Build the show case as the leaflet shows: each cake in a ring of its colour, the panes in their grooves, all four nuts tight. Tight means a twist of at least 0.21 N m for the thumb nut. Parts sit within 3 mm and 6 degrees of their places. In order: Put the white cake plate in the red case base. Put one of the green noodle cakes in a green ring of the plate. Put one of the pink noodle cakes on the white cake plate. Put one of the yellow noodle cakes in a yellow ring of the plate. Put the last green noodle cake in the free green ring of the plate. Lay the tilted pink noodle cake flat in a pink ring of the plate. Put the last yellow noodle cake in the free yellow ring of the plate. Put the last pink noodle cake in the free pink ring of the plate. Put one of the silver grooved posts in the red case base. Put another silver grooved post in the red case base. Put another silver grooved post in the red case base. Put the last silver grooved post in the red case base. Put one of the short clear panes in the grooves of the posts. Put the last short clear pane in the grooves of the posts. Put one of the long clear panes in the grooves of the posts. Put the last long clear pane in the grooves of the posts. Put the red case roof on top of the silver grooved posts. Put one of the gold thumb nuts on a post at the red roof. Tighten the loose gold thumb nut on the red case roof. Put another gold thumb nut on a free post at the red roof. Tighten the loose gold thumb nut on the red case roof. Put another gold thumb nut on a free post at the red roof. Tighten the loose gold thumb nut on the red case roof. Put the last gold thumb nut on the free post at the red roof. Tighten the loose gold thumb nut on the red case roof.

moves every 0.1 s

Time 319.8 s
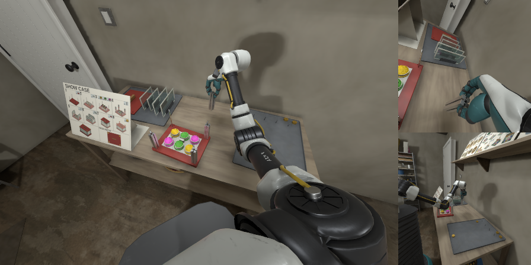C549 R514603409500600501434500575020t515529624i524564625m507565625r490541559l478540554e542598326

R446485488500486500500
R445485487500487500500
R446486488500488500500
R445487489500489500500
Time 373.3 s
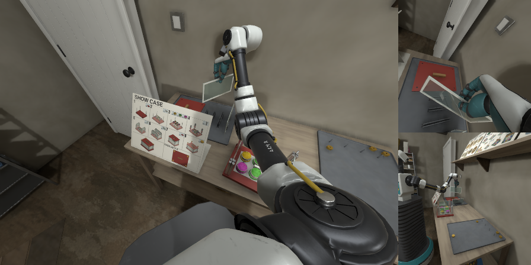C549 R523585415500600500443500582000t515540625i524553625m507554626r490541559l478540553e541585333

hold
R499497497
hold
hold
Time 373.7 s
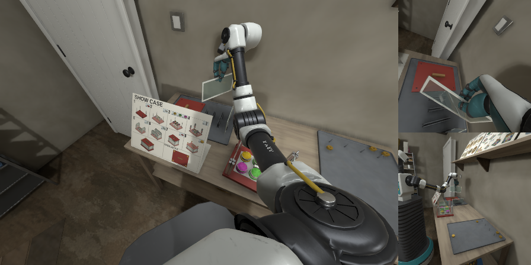C549 R523584414501600500445500583000t515540625i524553625m507554626r490541559l478540553e540585333

Rt502509498m499494498r500501499l500501499 B500500499
B497503492
B491509479
B484515465
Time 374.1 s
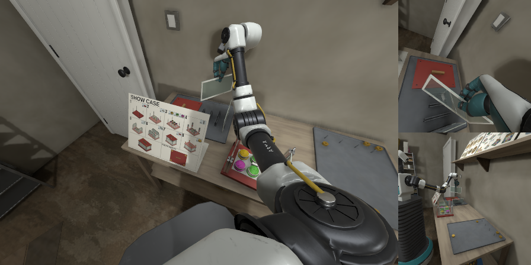C549 R523585413501600499444501583000t516539625i524554626m507553626r490542558l478541552e538585333

R499494494 B479521451
B475526440
B472529432
R498499499 B470531428
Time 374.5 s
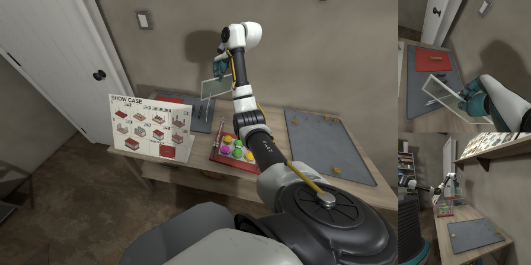C549 R522584414501600500444500583000t516539625i524554626m507553626r490542558l478541552e537585336

B470531427
B470531429
B473528434
B476524443
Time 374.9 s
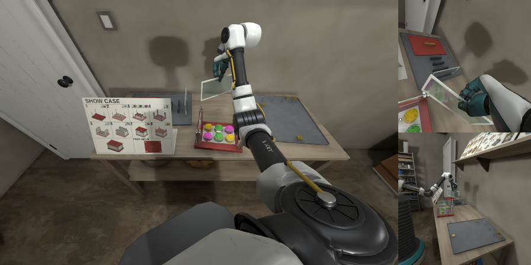C549 R522584415501600500444500583000t516539625i524554626m507553626r490542558l478541552e537585337

B481519455
B486514468
B493507483
hold
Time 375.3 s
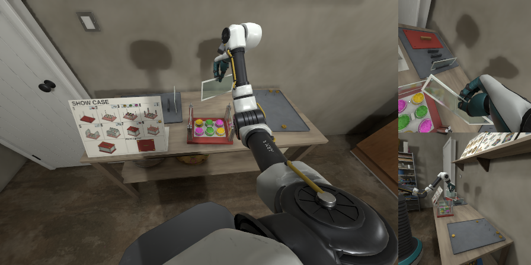C549 R523584415501600500444500583000t516539625i524554626m507553626r490542558l478541552e540585335

hold
hold
hold
hold
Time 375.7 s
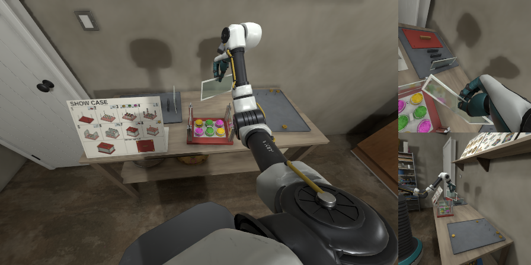C549 R523585414501600500444501583000t516539625i524554626m507553626r490542558l478541552e539585333

hold
hold
hold
hold
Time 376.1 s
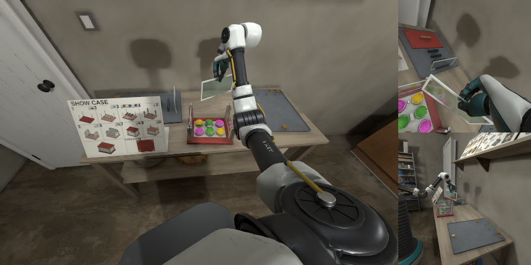C549 R523584414501600500444501583000t516539625i524554626m507553626r490542558l478541552e540585333

hold
R497499498500504500500
R495500498500509500500
R494502498500514500500
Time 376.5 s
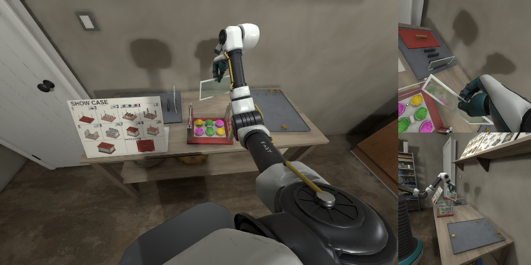C549 R522585414501600500452501588000t516539625i524554626m507553626r490542558l478541552e538586333

R493502498501516500500
R492504497500517500500
R491504497500517500500
R490505497500517499500
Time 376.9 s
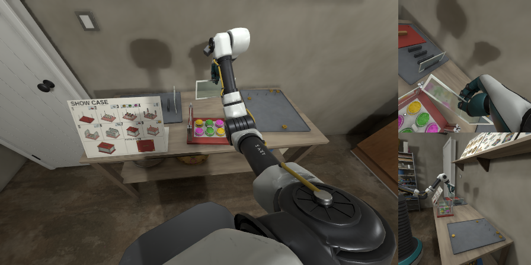C549 R519588414500600500474500597000t516539625i524554626m507553626r490542558l478541552e533590331

R489506498500517499500
R489508498500516500500
R491510498500515500500
R494510498500512499500t500509496i499497499m499495496
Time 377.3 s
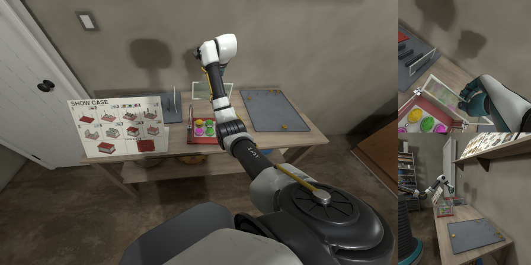C549 R515592414500600499497501600000t516539625i524554626m507553626r490542558l478541552e525593329

R497508498500509499500
hold
R499500499
hold
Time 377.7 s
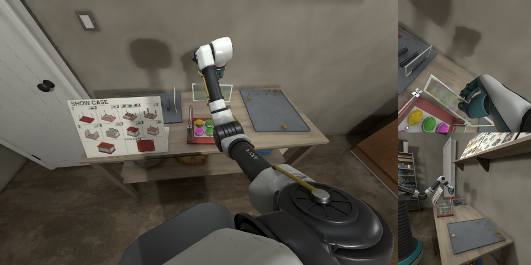C549 R515594414501600499502501600000t516539624i524554626m506553625r490542558l478541552e523594328

hold
hold
R501504499502495503500
R502510499504492506500
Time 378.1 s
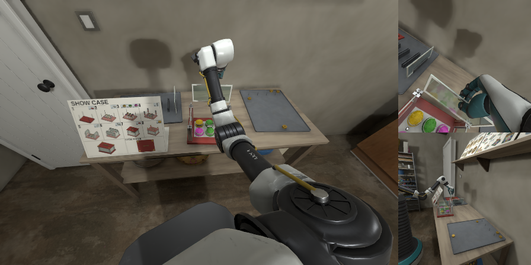C549 R515596414498600501498499600000t516539624i524554626m506553625r490542558l478541552e525595328

R502515499504493505500
R501514499
R499508498
R499501498
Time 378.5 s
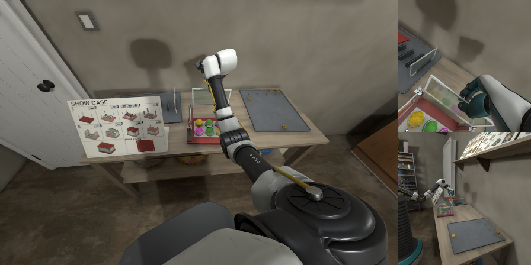C549 R515601414495600503494496600000t516539624i524554626m506553625r490542558l478541552e530601325

hold
hold
hold
Rt500509498i499496499m500496499
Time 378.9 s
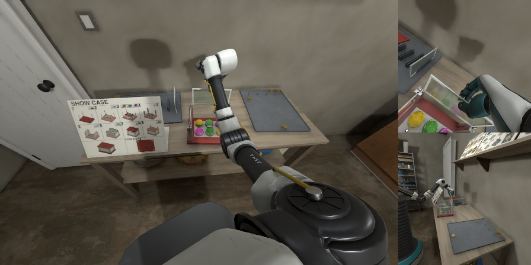C549 R515601414495600503494496600000t516539624i524554626m506553625r490542558l478541552e530601325

R499498499500499500500
R499498499500499501500
R499499499499499501500
R499500498
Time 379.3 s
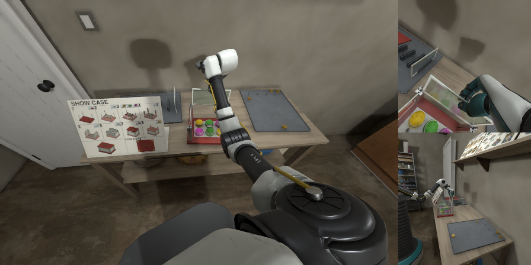C549 R515601414494600503493497600000t516540625i524554626m506553626r490542558l478541552e530600325

R499501498
R499502498
R500501498
R501500498
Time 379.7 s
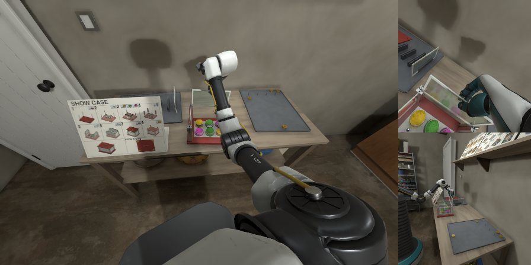C549 R515603414494600502493497600000t516540625i524554626m506553626r490542558l478541552e531601325

R502499499
R500499499
R498499498500500499500
R497500498500500498500
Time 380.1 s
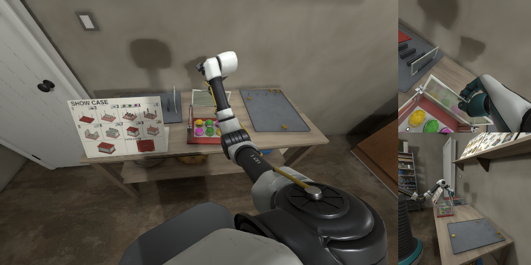C549 R515603414495600502493498600000t516540625i524554626m506553626r490542558l478541552e531601324

R497500498500500498500
R497500499501500498500
hold
R499499498
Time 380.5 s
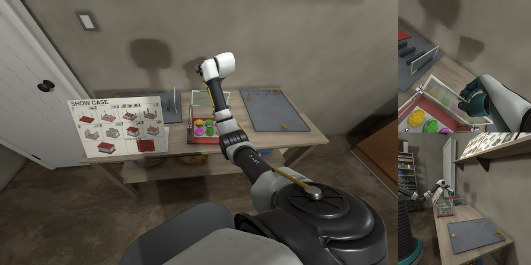C549 R514604414497600503492497600000t516540625i524554626m506553626r490542558l478541552e529602324

hold
hold
hold
R499493499
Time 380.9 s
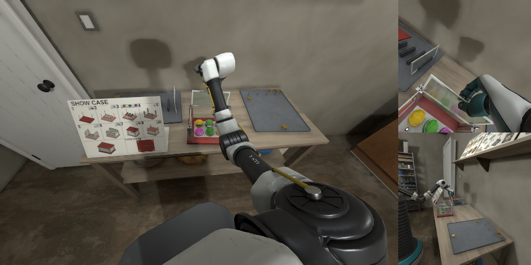C549 R514604414497600503492497600000t516540625i524554626m506553626r490542558l478541552e529602324

R499489498
R500489498501503498500
R500491498502504497500
R500494498501503498500
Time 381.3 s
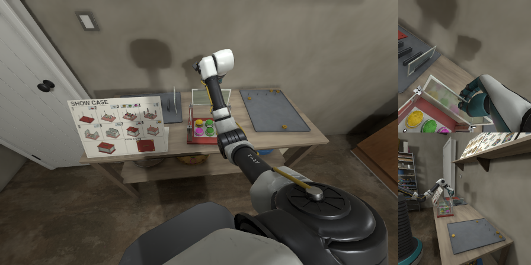C549 R514601414499600504496496600000t516540625i524554626m506553626r490542558l478541552e527601324

hold
hold
hold
hold
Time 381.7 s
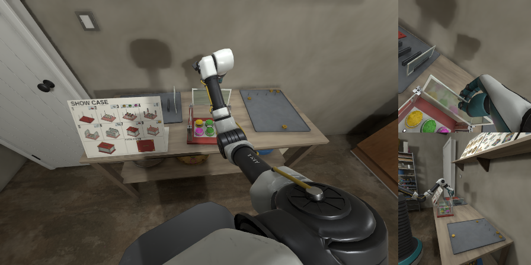C549 R515601414500600504496496600000t516540625i524554626m506553626r490542558l478541552e527601325

hold
R499499498501500501500
R500500498502500501500
R500500498502500501500
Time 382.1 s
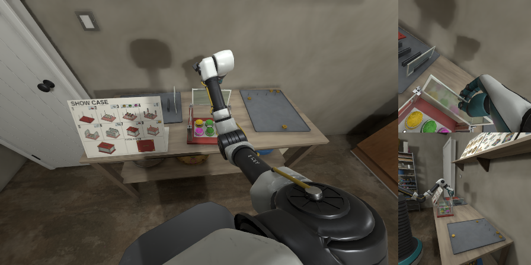C549 R515601414499600506497494600000t516540625i524554626m506553626r490542558l478541552e528602324

R500500498
R499501498
R499502498
R501501498500499500500t501509497i498495498m500495497
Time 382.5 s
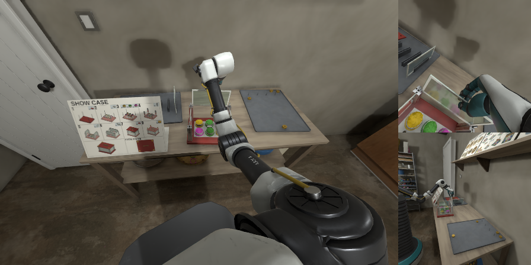C549 R515603414498600506497494600000t516540625i524554626m506553626r490542558l478541552e528603323

R502500498
R502499498500500499500
R499499498
R498500499500501498500
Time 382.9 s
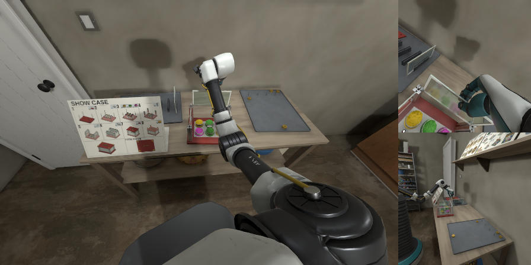C549 R515603414499600506496494600000t516540625i523554626m507553625r490542558l478541552e529603323

R498500500500501498500
R499499500500501498500
R499499499
R499499499500500499500
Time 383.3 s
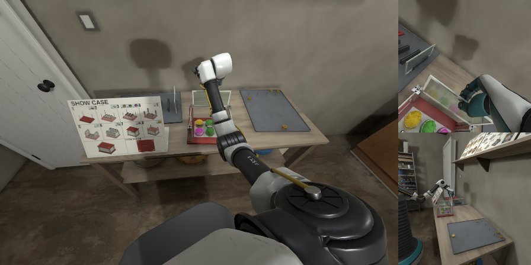C549 R515604414501600506497494600000t516540625i523554626m507553625r490542558l478541552e527603323

hold
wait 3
R499500498
R499501498500500501500
R499502498
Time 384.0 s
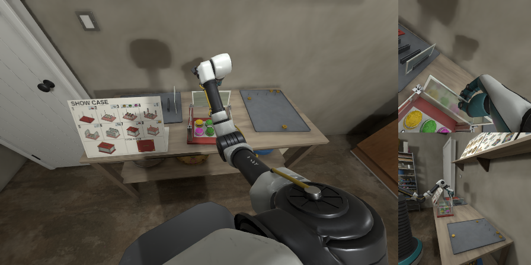C549 R514604414502600506497494600000t516540625i523554626m507553625r490542558l478541552e527603323

R501502498
hold
R501501498
hold
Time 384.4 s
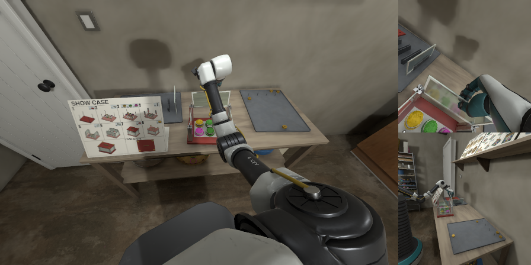C549 R514605414501600506497494600000t517540625i523554626m507553625r490542558l478541552e527604323

R501500498500500500500t499509497i500496499
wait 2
R501498499500500501500
R500498499499500501500
R501498499499500502500
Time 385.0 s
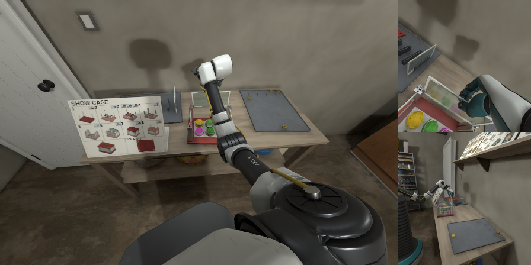C549 R514605414499600505497495600000t516540625i524554626m507553625r490542558l478541552e528603323

R501499499
R502501498500500502500
R503502498500500502500
hold
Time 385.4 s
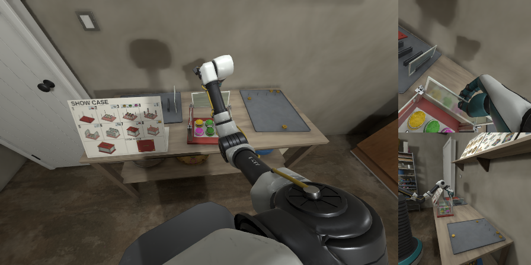C549 R514605414496600505497495600000t517540625i524554626m507553625r490542558l478541552e529604323

R503501499
hold
hold
hold
R499499498499501500500
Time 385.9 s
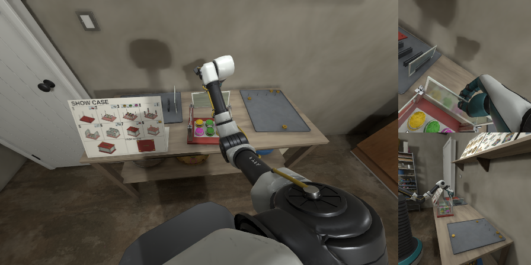C549 R514606414496600505497495600000t517540625i525554626m507553625r490542558l478541552e530604323

R497497499498501500500
R498496499499500501500
R500495499500500502500
R502495498500500503500
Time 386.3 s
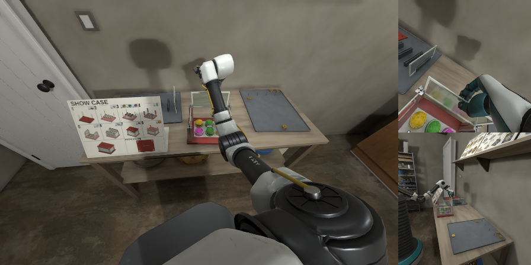C549 R514605414495600503497497600000t516540625i524554626m507553625r490542558l478541552e529603323

R502495497500500504500
R502496498
hold
hold
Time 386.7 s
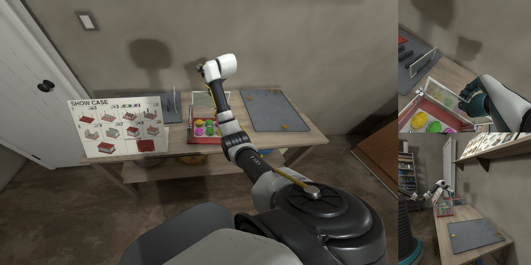C549 R514605414491600503498497600000t516540625i524554626m507553625r490542558l478541552e531603323

hold
R499504499
R500511499499500499500
R500517498
